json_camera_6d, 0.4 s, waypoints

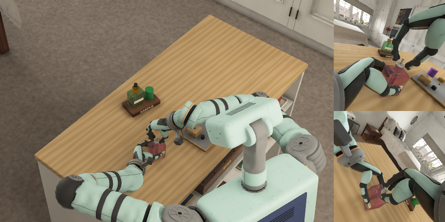R -34 97 1862, -9 64 77, -90 -37 21, 18, tips 13 24 104, 18 53 105, 3 55 105. L -39 136 1907, 74 -9 66, 56 63 -54, 34, tips 13 -15 104, 18 -62 105, 4 -63 105. Base. Camera 1544, 4 -67 -74
{"right": {"position": [-0.034, 0.097, 1.862], "rotation": [-0.421, 0.673, -0.608, -0.903, -0.375, 0.210], "gripper": 0.018, "thumb": [0.013, 0.024, 0.104], "index": [0.018, 0.053, 0.105], "middle": [0.003, 0.055, 0.105]}, "left": {"position": [-0.039, 0.136, 1.907], "rotation": [0.369, -0.771, -0.519, 0.557, 0.630, -0.541], "gripper": 0.034, "thumb": [0.013, -0.015, 0.104], "index": [0.018, -0.062, 0.105], "middle": [0.004, -0.063, 0.105]}, "base": [0.000, 0.000, 0.000]}

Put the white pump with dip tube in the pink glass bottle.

{"right": {"position": [0.006, 0.063, 1.868], "rotation": [-0.535, 0.621, -0.572, -0.842, -0.452, 0.295], "gripper": 0.035, "thumb": [0.013, 0.015, 0.104], "index": [0.018, 0.063, 0.105], "middle": [0.003, 0.064, 0.105]}, "left": {"position": [-0.038, 0.137, 1.908], "rotation": [0.369, -0.772, -0.518, 0.557, 0.630, -0.541], "gripper": 0.020, "thumb": [0.013, -0.038, 0.098], "index": [0.017, -0.047, 0.102], "middle": [0.004, -0.054, 0.103]}, "base": [0.000, 0.000, -0.001]}
